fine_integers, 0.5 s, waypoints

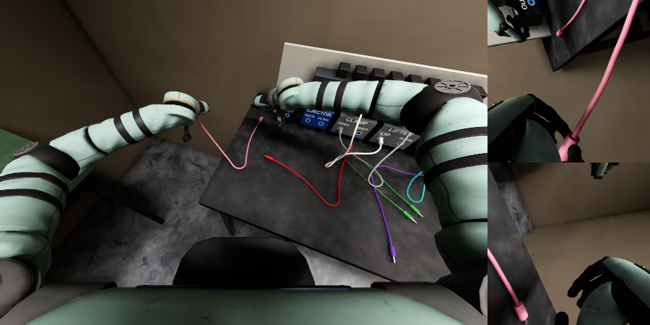R 645 -77 101, 49 -20 -85, 44 89 5, 12, tips 14 22 90, 14 57 91, 5 36 62. L 595 184 133, 55 57 -61, -62 77 16, 3, tips 15 -27 90, 15 -48 91, 6 -37 53. Base. Head 0 52. Camera 116 0 538, 54 0 -84, 0 -100 0
64539,-7682,10114,6106,25155,-1035,1199,1385,2200,9046,1430,5677,9120,502,3642,6228,59534,18379,13298,-6816,21819,5450,335,1475,-2677,9000,1541,-4798,9097,555,-3746,5279,0,0,0,10,9078

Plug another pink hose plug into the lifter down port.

69051,-7640,3112,6183,26374,-691,1339,1386,2165,9035,1398,5692,9094,501,3651,6247,59525,18372,13301,-6810,21824,5459,0,1530,-3348,8735,1641,-4188,8777,553,-3743,5288,9,5,4,19,9078
